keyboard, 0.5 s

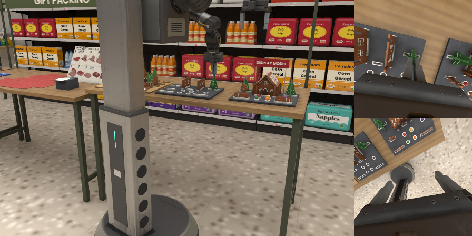R 366 37 1540, 0 100 0, 76 0 -65, 110. L 225 308 1872, 10 97 22, 91 0 -43, 5. Base. Camera 1285, 0 31 95, 100 0 0

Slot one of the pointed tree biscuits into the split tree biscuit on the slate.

L> f20 x4
